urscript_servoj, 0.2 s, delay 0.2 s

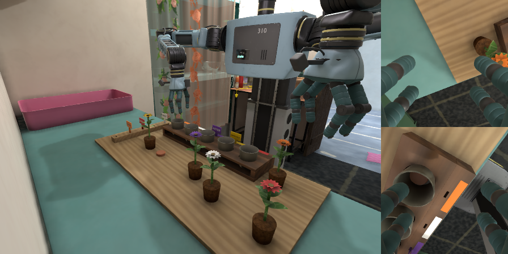R joints 100 69 -116 136 -97 72 37, 332 -204 132, -2 8 -100, -87 -49 -3, 71, tips 19 -43 131, 19 44 131, -19 44 132, -19 -45 132. L joints 119 74 -116 107 -82 89 -85, 441 358 239, 1 0 -100, -44 -90 0, 58, tips 19 37 131, 19 -37 131, -19 -37 131, -19 36 131. Torso joints 713. Base. Camera 869 454 368, -63 -69 -36, -74 67 0
servoj([1.7462, 1.1979, -2.0211, 2.3661, -1.6861, 1.2540, 0.6474]) # right
rq_move(93) # right
set_thumb([0.019, -0.043, 0.131]) # right
set_index([0.019, 0.044, 0.131]) # right
set_middle([-0.019, 0.044, 0.132]) # right
set_ring([-0.019, -0.045, 0.132]) # right
servoj([2.0705, 1.2950, -2.0190, 1.8725, -1.4396, 1.5566, -1.4749]) # left
rq_move(123) # left
set_thumb([0.019, 0.037, 0.131]) # left
set_index([0.019, -0.037, 0.131]) # left
set_middle([-0.019, -0.037, 0.131]) # left
set_ring([-0.019, 0.036, 0.131]) # left
set_torso([0.713])
set_base([0.000, 0.000, 0.0000])

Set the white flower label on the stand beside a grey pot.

servoj([1.7276, 1.5594, -2.0071, 2.2425, -1.6316, 1.2650, 0.6605]) # right
rq_move(167) # right
set_thumb([0.019, -0.024, 0.132]) # right
set_index([0.019, 0.026, 0.132]) # right
set_middle([-0.019, 0.028, 0.132]) # right
set_ring([-0.019, -0.027, 0.132]) # right
servoj([2.0689, 1.2916, -2.0196, 1.8688, -1.4399, 1.5557, -1.4756]) # left
rq_move(122) # left
set_ring([-0.019, 0.037, 0.131]) # left
set_base([0.000, 0.000, 0.0001])
